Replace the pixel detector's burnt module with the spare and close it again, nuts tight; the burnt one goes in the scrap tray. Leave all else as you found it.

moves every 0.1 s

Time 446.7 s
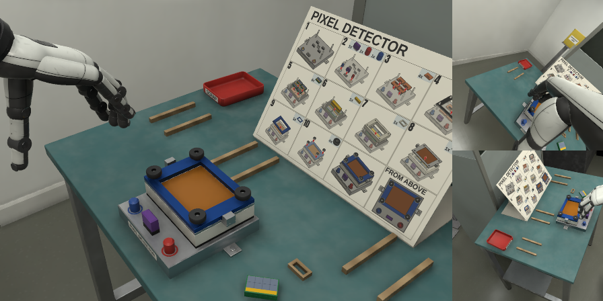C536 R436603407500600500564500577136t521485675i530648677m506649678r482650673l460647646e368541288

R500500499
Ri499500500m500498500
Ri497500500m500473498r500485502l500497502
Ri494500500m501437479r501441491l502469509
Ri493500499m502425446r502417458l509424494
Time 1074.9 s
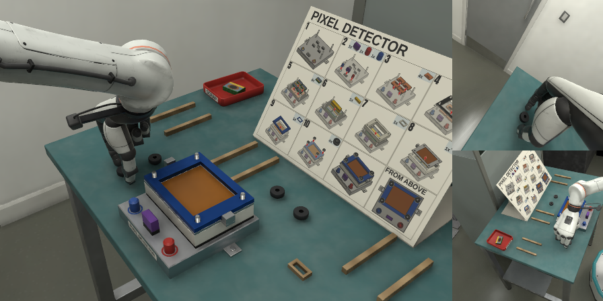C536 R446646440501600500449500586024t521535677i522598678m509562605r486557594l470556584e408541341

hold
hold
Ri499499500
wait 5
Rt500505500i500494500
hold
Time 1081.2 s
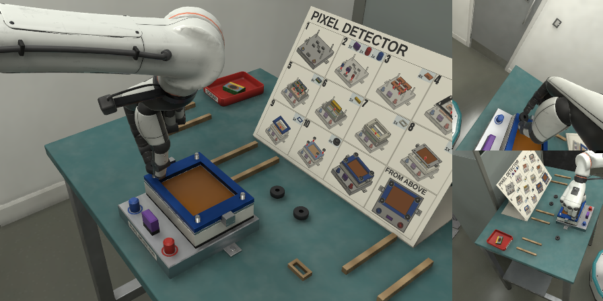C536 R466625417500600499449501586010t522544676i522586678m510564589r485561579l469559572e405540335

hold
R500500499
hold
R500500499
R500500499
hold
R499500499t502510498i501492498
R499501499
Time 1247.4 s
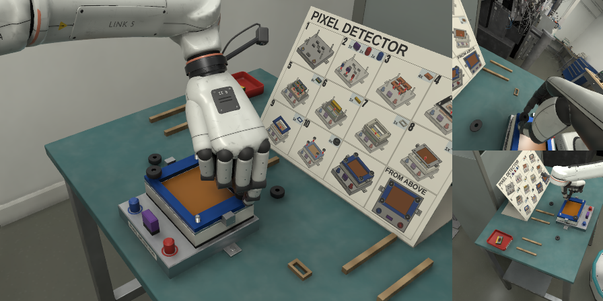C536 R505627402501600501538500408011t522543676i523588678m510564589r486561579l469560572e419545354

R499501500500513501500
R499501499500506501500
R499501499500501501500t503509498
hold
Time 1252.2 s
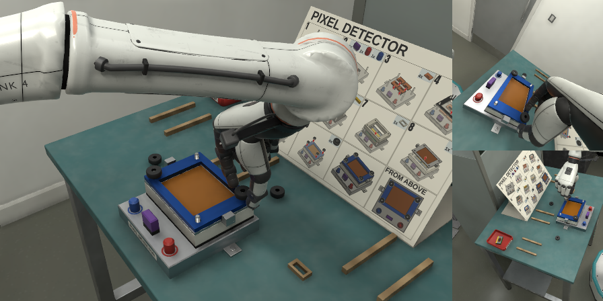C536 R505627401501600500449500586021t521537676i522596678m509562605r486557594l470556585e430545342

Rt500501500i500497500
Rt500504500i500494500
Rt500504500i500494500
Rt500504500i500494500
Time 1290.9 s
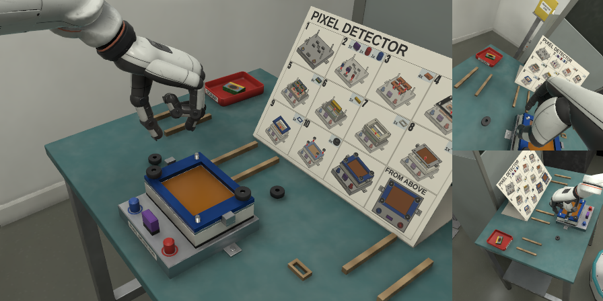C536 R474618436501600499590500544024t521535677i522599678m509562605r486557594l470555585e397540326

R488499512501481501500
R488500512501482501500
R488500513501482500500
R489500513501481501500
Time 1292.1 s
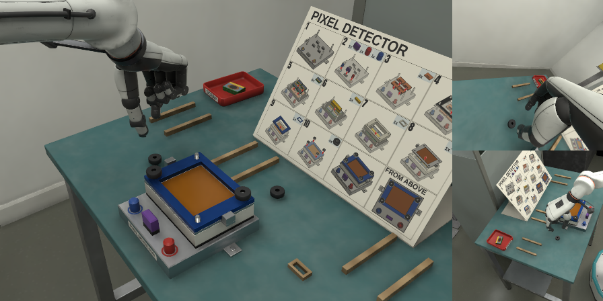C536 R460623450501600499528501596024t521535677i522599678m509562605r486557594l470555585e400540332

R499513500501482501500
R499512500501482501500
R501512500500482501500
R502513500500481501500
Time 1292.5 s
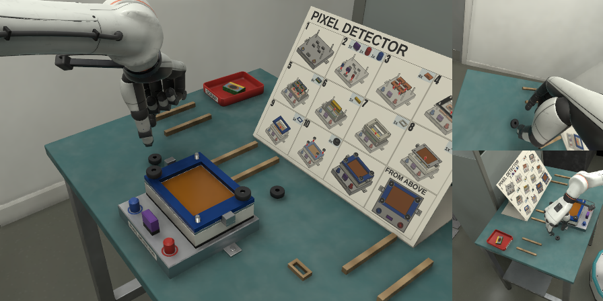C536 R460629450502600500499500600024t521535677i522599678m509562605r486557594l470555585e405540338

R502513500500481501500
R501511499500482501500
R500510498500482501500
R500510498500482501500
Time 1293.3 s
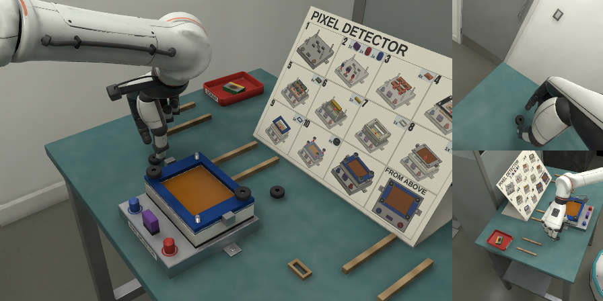C536 R460639450501600500449501586024t521535677i522599678m509562605r486557594l470555585e417543351

R499506498500500500500
R500504499
hold
hold
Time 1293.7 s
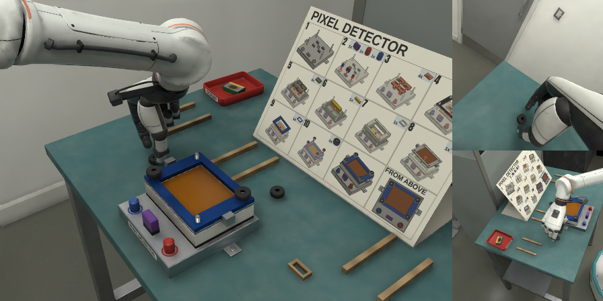C536 R460641450501600500449501586024t521535677i522599678m509562605r486557594l470555585e417543351

hold
R500500499
R501503499
R501504498
R500504498
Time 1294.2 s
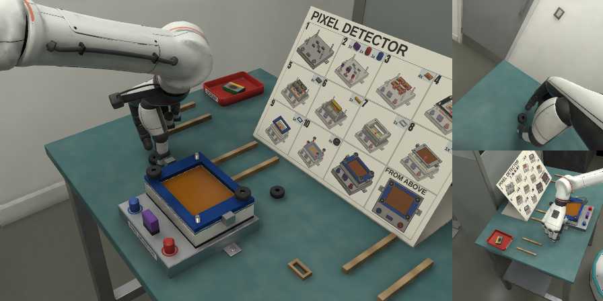C536 R461643450501600500449501586024t521535677i522599678m509562605r486557594l470555585e417544351

R500503498
R500502498
R500501499
R499501499
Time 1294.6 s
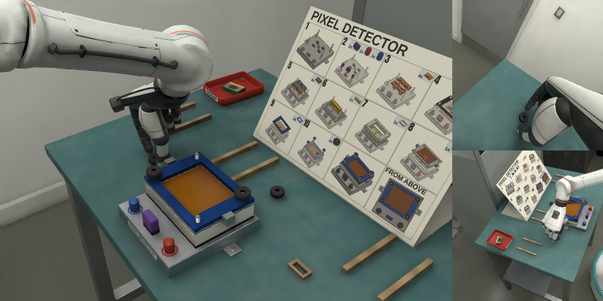C536 R461644450501600500449501586024t521535677i522599678m509562605r486557594l470555585e418544352

R499502499
R499502500
hold
R499501500
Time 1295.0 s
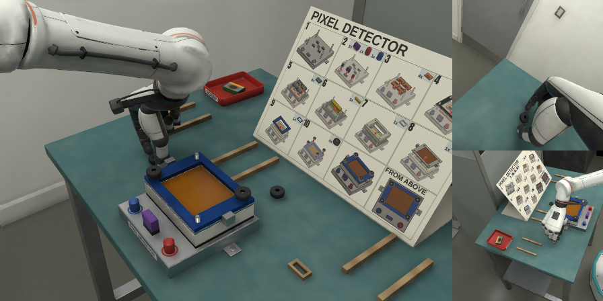C536 R460645450501600500449501586024t521535677i522599678m509562605r486557594l470555585e418544352

R500501499
hold
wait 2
Rt500505500i500495500
hold
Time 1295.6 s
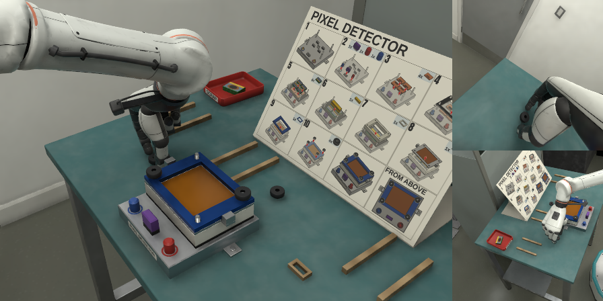C536 R460646450501600500449501586022t521536677i522598678m509562605r486557594l470555585e418544352

Rt500505500i500495500
Rt500504500i500495500
Rt500504500i500495500
Rt500504500i500495500
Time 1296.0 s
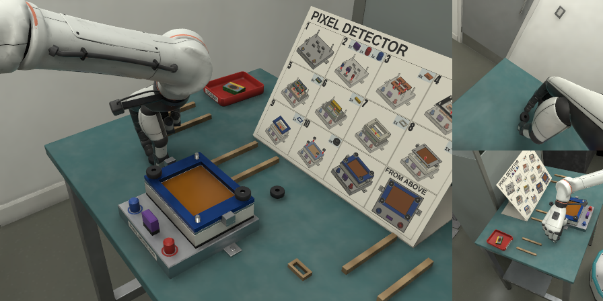C536 R460646450501600500449501586013t521542677i522592678m509562605r486557594l470555585e418544352

Rt500504500i500495500
Rt500504500i500498500
Rt500503499i500496499
Rt500506498i501493498m500500497r500501497l500500497
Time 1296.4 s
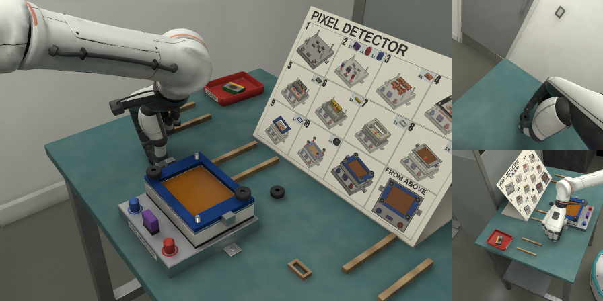C536 R460645450501600500449501586009t522545677i522589679m509562605r486557594l470555585e418544352

Rt501509497i502489497m500499495r500500496l501500496
Rr500500496
Rt500510497i501490497m500500495r500500496l501501496
R499497499m500500495r500500496
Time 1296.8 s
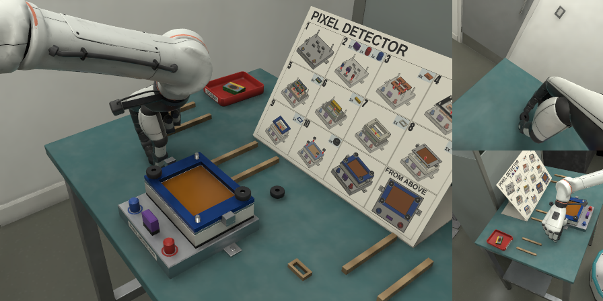C536 R460646450501600500449501586008t522545676i522587678m509561600r486557589l471556580e418544352

R500492499t501510498m500500496r500501496l500501497
R500486499m500500496r500501496l500501497
R501482499m500500496r500501496l500501497
R501479499m500500496r499501496l500501497
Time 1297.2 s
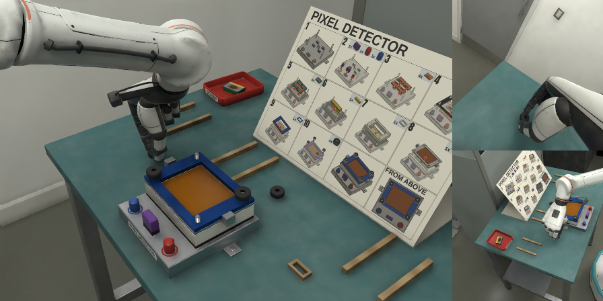C536 R461640450501600500449501586008t522545677i522587678m509562594r486558584l470558575e417543351

R500477500500500501500m500501496r499501497l500501497
R500474500
R500473499m500502498r500502498l500501499
R501472497
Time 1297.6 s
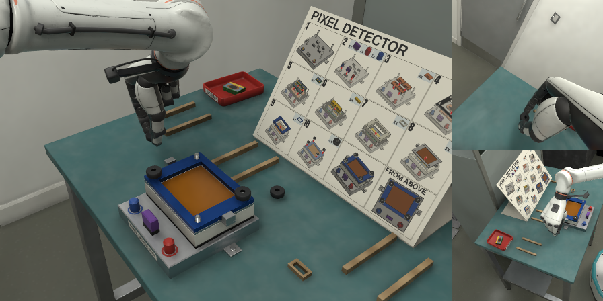C536 R461630450500600500449500586009t522545677i522587678m510563590r486559580l469559573e415543349

R504472496
R509478491
R516487485
R521494480
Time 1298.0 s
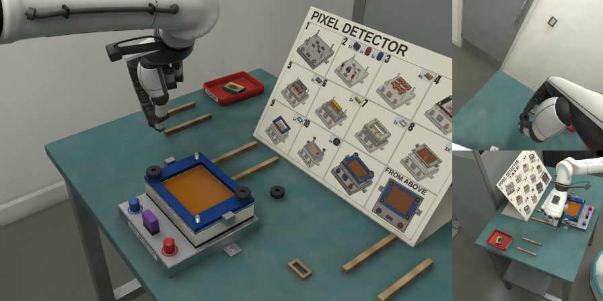C536 R465620446501600500449500586009t522545677i522587678m510564589r486560580l469559572e415542347

R523497479
R523498478
R522499478
R521499479
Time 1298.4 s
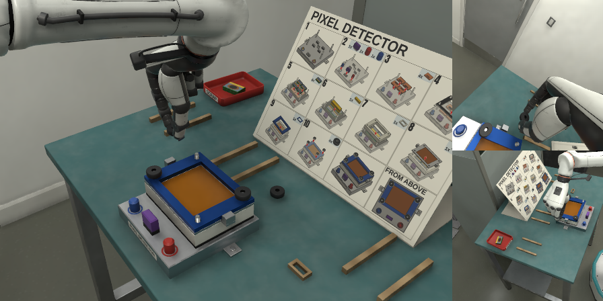C536 R475620437500600501449500586009t522545677i522587678m510564589r486560580l469559572e417542346

R518499481
R516501483
R515504486
R510507491
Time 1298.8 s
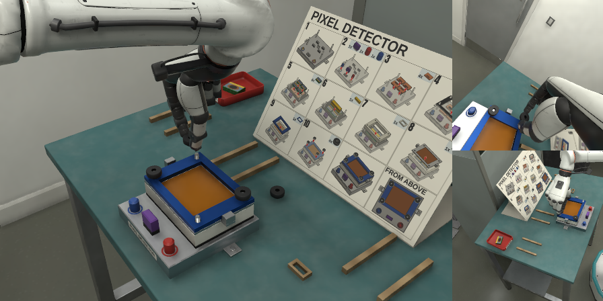C536 R482620430500600500449500586009t522545677i522587678m510564589r486560580l469559572e420543346

R504509496
R500508498
R499504499
hold
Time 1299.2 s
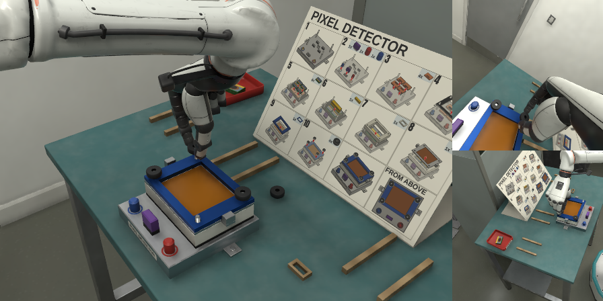C536 R484624429500600500449500586009t522545677i522587678m510564589r486560580l469559572e421543346

hold
R500499500
R501500501
R501501501
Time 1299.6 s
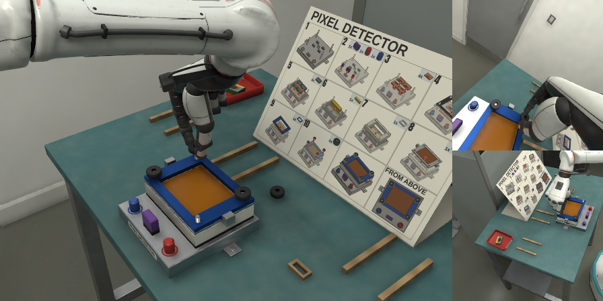C536 R484624429500600500449500586009t522545677i522587678m510564589r486560580l469559572e421543346

R501502502
R501502502
hold
R500499499
hold
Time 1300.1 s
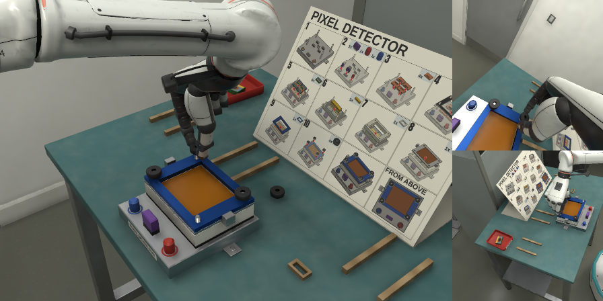C536 R484625430500600500449500586009t522545677i522587678m510564589r486560580l469559572e422544347

R500499499
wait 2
R499500499
R499501499
hold
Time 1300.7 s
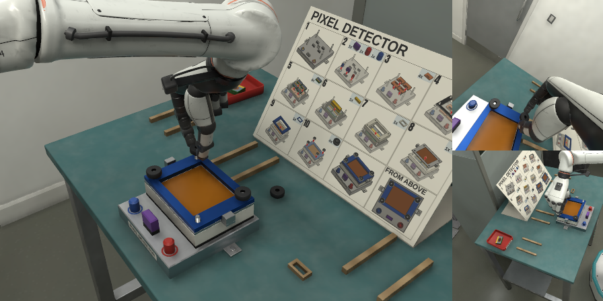C536 R484625430500600500449500586009t522545677i522587678m510564589r486560580l469559572e422544347

R500501499
hold
hold
R500500500
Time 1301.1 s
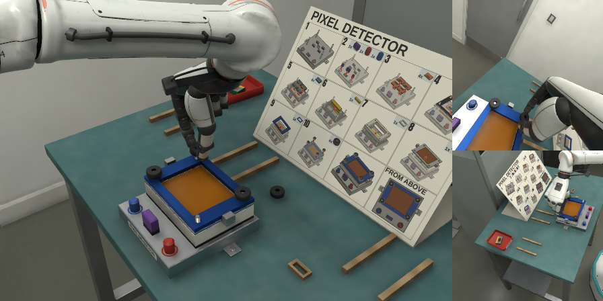C536 R485625430500600500449500586009t522545677i522587678m510564589r486560580l469559572e422544347

R500501500
R500502500
Rt500511497r499501499
R500499499
hold
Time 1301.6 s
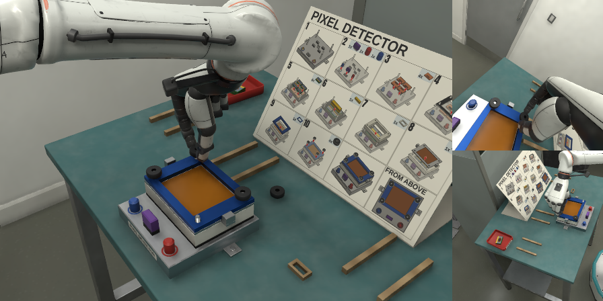C536 R485626430500600500449500586009t522545677i522587678m510564589r485561579l469559572e422544347

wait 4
R500499500
hold
R499499499t499510497
R499500499
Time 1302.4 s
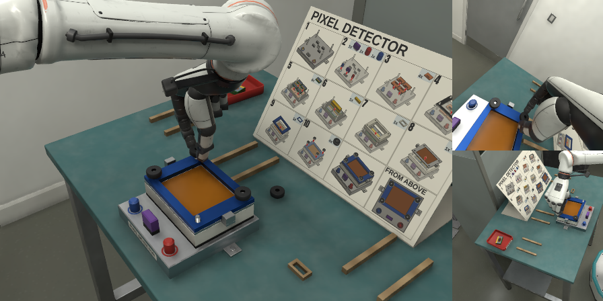C536 R484626430500600500449500586009t522545676i522587678m510564589r485561579l469559572e422544347

hold
hold
R500500499
R500501500
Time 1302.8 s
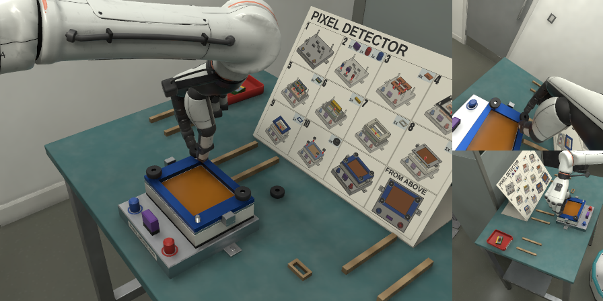C536 R484626430500600500449500586009t522545676i522587678m510564589r485561579l469559572e422544347

hold
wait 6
R500500499
R500500498500501500500
R500501498500506500500
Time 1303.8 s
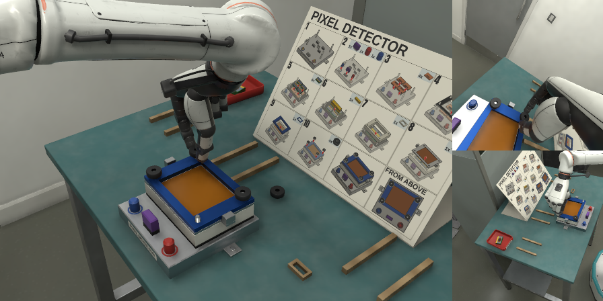C536 R484626430500600500451500587009t521546676i522588678m510564589r485561579l469559572e422544347

R500501499500512500500
R500501499501519500500
R501501499501524500500
R500501499500526499500
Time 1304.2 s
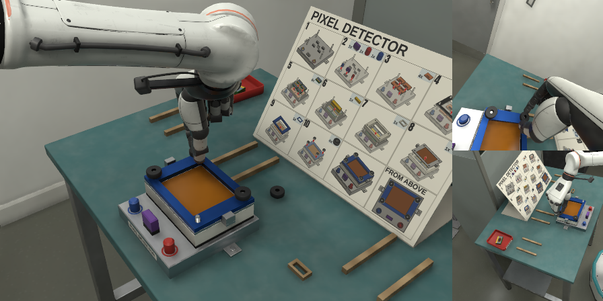C536 R484627430499600500474500597009t521546676i522588678m510564589r485561579l469559572e415542342

R500501499500526499500
R500500499500526499500
R500500499500527499500
R500500499500526498500
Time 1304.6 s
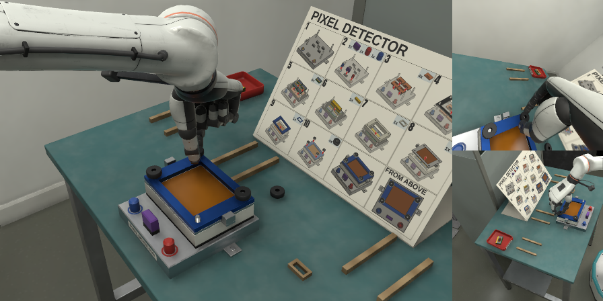C536 R484627430499600499519501598009t521546676i522588678m510564589r485561579l469559572e405540336

R500500498500526498500
R500501499500525499500
R500501499500523499500
R500501499500523499500
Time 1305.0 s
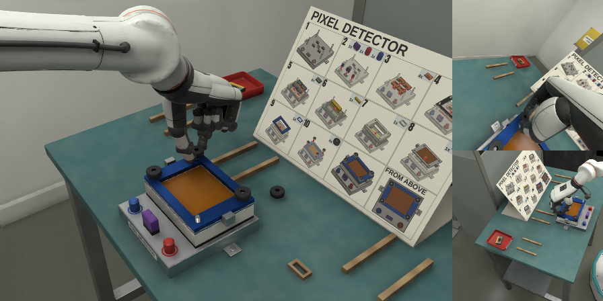C536 R484627430499600500551501586009t521546676i522588678m510564589r485561579l469559572e399540331

R500501499500522499500
R500501499499521499500
R500501499499521500500
R500501499499522500500
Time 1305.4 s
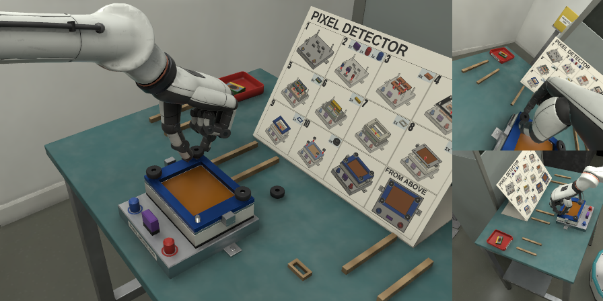C536 R484627430499600501576500565009t521546676i522588678m510564589r485561579l469559572e397540328

R500501499499524500500
R500501499499526500500
R500501498499526500500
R500501499498526499500
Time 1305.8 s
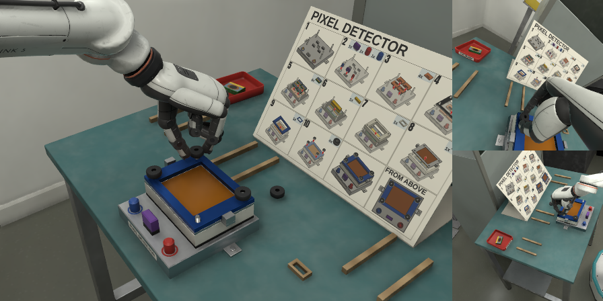C536 R485627430499600502595501532009t521546676i522588678m510564589r485561579l469559572e399540330

R500501499498526500500
R500501499499526500500
R500501499499526500500
R500501499498527501500
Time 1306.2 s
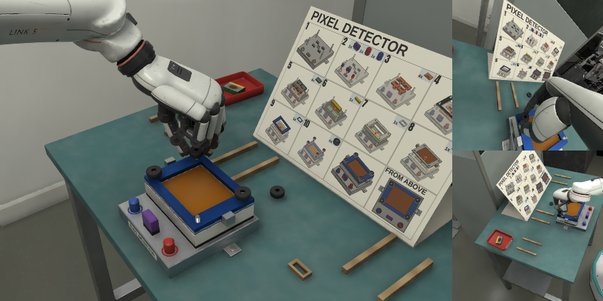C536 R485627430500600502600500493009t520545676i522587678m510564589r485561579l469559572e403540337

R500501499498526501500t502510498
R500501499498527501500
R500501498499526501500
R500502499499526501500
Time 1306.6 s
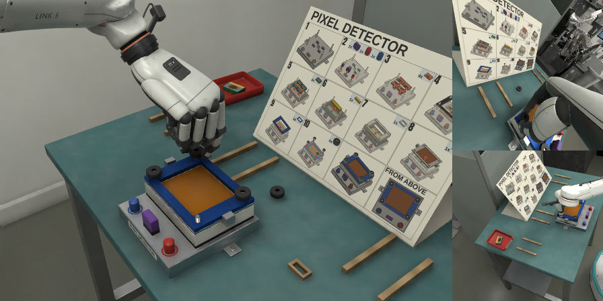C536 R485627430500600502587501450009t521545677i522587678m510564589r485561579l469559572e408542348

R500501499499526501500
R500501499499526502500
R500502499499526502500
R499502499499527501500
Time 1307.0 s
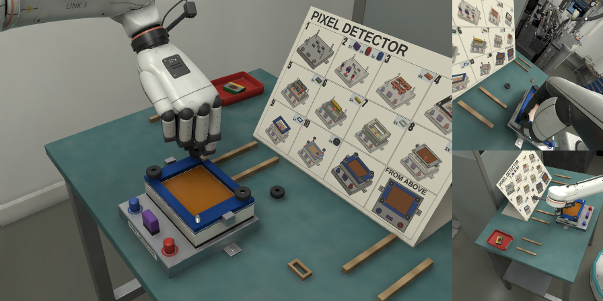C536 R485627430501600502560501420009t520545677i522587678m510564589r485561579l469559572e414545360

R499501499499527501500
R499502500499525502500
R499502500499520502500
R499501499500514502500t503511497
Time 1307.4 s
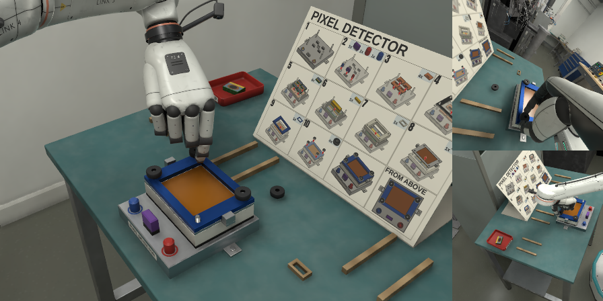C536 R485627430501600501531501405009t520545676i522588678m510564589r485561579l469559572e420550369

R499501499500508501500
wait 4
Rt502507498i501493498
Rt500502500i500498500
Rt500499500i500501500
Rt500499500i500501500
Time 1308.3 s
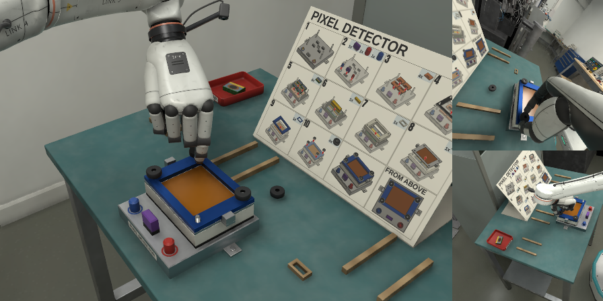C536 R485627430501600501527501404011t520544677i522589678m510564589r485561579l469559572e421551370

Rt501498500i500502500
Rt501498500i500502500
R499500499t500494500i499506500m500500503r500499502l500499502
Rt500494500m500497506r500499505l501497504
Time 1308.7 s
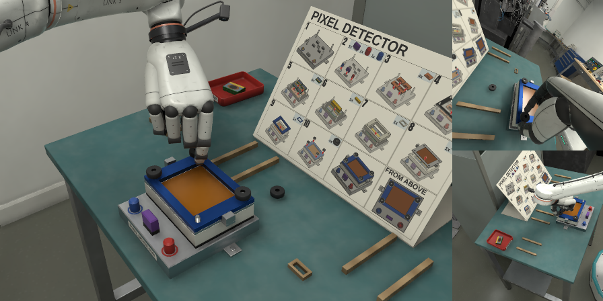C536 R485627430500600501527501404014t521542677i522591678m510564589r485561579l469559572e421551370

Rm500496508r500499505l501497508
Ri500502500m499501507r500498509l501499505
Rm499501506l500500502
Rm499501506r500501504l501500502
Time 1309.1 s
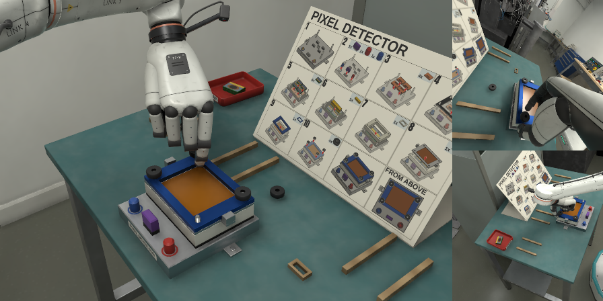C536 R485627430500600501527501404021t521537677i521597678m509562599r486557590l469556580e421551370

R500498499500498500500m500499505r500500503
R500497499500492500500m500500503l501500502
R499496499500485500500m500501502r500499502l500500503
R500496498500471500500
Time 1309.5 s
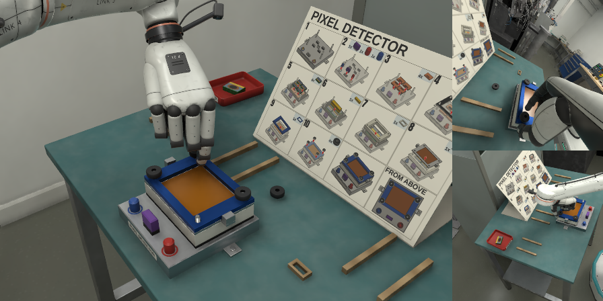C536 R485627430500600501538501408021t521537677i521598678m509561604r486557593l470556582e419550368

R500497498500457500500
R499497499501450500500m500500501r500500501l501499501
R499497499501449499500
R499497499502450499500
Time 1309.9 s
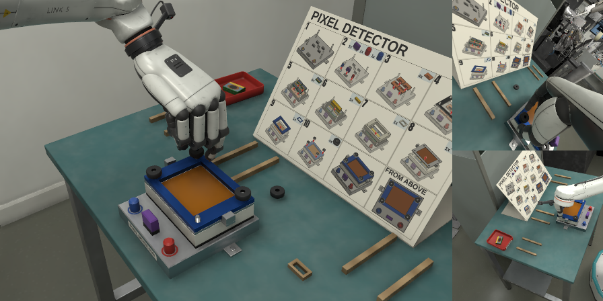C536 R485626430498600499589501455022t521537677i521598678m509562605r486557594l470555584e409542350

R499497498502451499500
R499497498502456499500
R499498498502460499500
R500499499502464499500
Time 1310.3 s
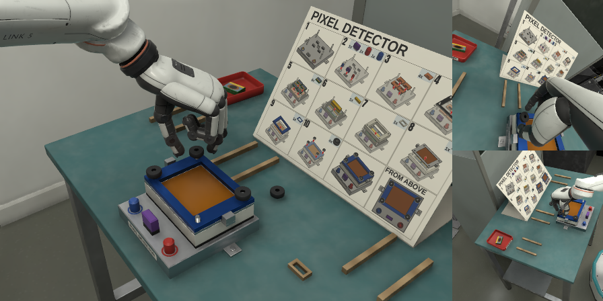C536 R484626430499600498598502522021t521537677i521598678m509562605r486557594l470555585e400540333

R500499499502470500500
R500499498502476500500
R501499498502478500500
R501498499502478500500
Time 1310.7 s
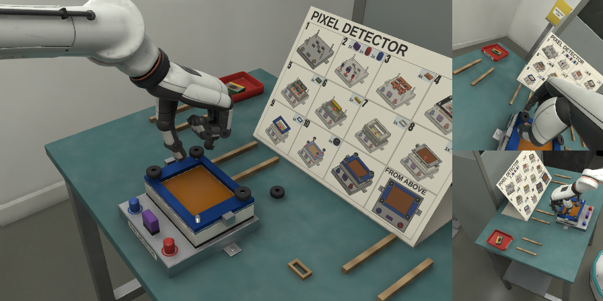C536 R484626430499600499580501560021t521537677i521598678m509562605r486557594l470555585e397540328

R501499499501478500500
R501500499501478500500
R501500499501478500500
R500500499501479501500
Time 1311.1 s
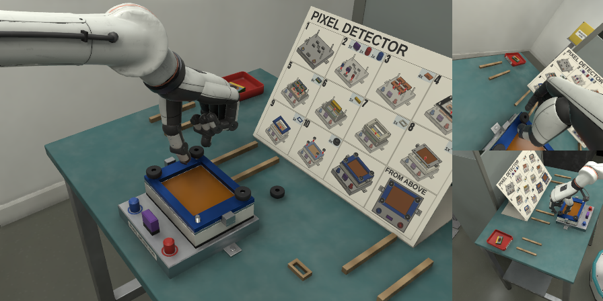C536 R484626430500600499556501583021t521537677i521598678m509562605r486557594l470555585e398540329

R500499499501478501500
R501500499501476501500
R501500500501474501500
R500499500501473501500
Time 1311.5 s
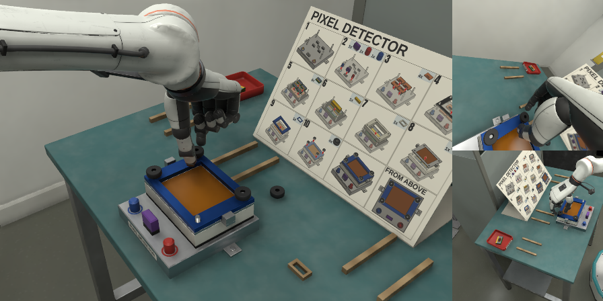C536 R484626430501600499527501596021t521537677i521598678m509562605r486557594l470555585e403540334

R500499500501471501500
R500499499500466501500
R501500499500463501500
R501501500500467502500
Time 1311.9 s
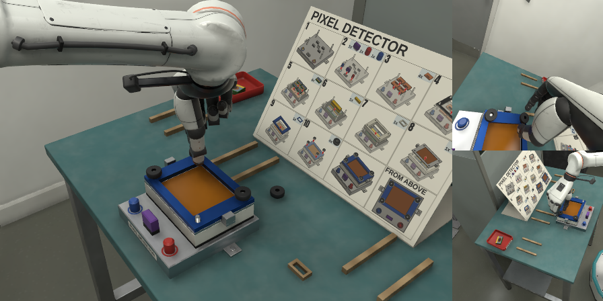C536 R484626430502600500472500596021t521537677i521598678m509562605r486557594l470555585e414541342

R501503500499475502500
R500503500499486502500
R499501499500494502500
hold
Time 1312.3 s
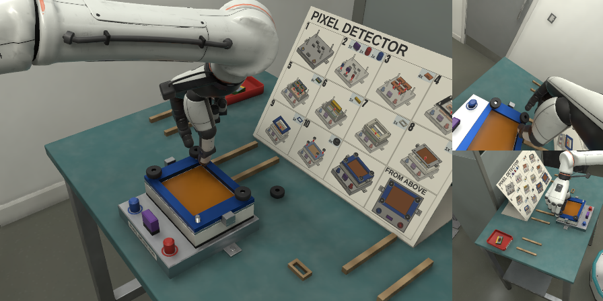C536 R484627430501600501449500586021t521537677i521598678m509562605r486557594l470555585e422544347

Ri500498500
Rt500505500i500494500
Ri500494500
Rt500505500i500494500
